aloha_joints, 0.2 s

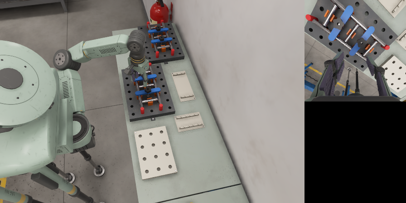R joints -97 111 60 107 59 110 120, 537 235 180, 1 0 -100, 62 -79 1, 57. Torso joints 580. Base. Camera 462 -431 1006, 11 54 -84, 98 -20 0
[-1.692, 1.940, 1.041, 1.872, 1.028, 1.916, 2.095, 0.48, 0.580, 0.000, 0.000, 0.000]

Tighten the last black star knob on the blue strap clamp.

[-1.743, 1.945, 1.005, 1.896, 0.994, 1.934, 2.102, 0.50, 0.580, 0.000, 0.000, 0.000]
